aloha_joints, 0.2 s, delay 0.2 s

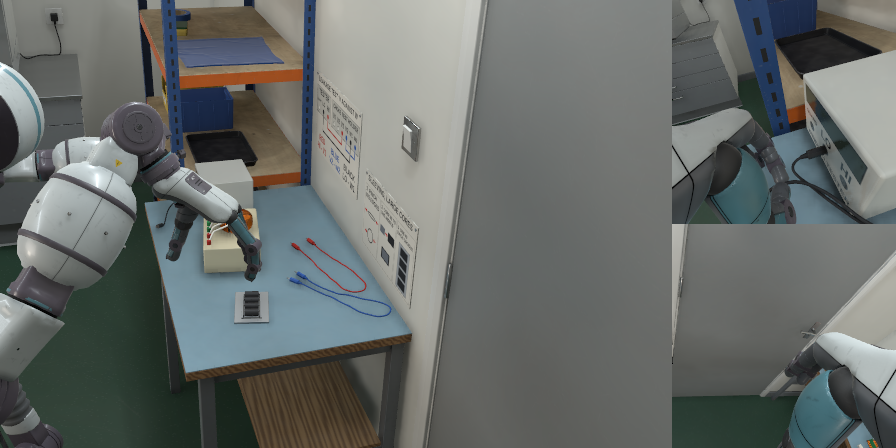R joints 79 32 -41 115 48 -113 53, 656 -111 1303, 0 0 -100, 100 0 0, 119, tips 21 -14 152, 30 130 154, 6 130 154. L joints -37 30 53 107 19 -76 105, 125 857 848, 34 11 -93, 56 -82 11, 0, tips 25 -48 133, 29 -65 135, 9 -56 78. Torso joints 555. Base. Camera 1094 -1122 1974, -19 86 -48, 97 24 4
[-0.653, 0.518, 0.923, 1.874, 0.328, -1.328, 1.839, 0.00, 0.025, -0.048, 0.133, 0.029, -0.065, 0.135, 0.009, -0.056, 0.078, 1.371, 0.562, -0.716, 2.016, 0.843, -1.977, 0.922, 1.00, 0.021, -0.014, 0.152, 0.030, 0.130, 0.154, 0.006, 0.130, 0.154, 0.555, 0.000, 0.000, 0.000]

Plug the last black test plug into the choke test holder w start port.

[-0.643, 0.563, 0.920, 1.846, 0.344, -1.343, 1.845, 0.00, 0.025, -0.055, 0.130, 0.030, -0.058, 0.132, 0.009, -0.055, 0.078, 1.365, 0.562, -0.718, 2.014, 0.842, -1.974, 0.922, 1.00, 0.021, -0.013, 0.152, 0.030, 0.130, 0.154, 0.006, 0.130, 0.155, 0.556, 0.000, 0.000, 0.000]
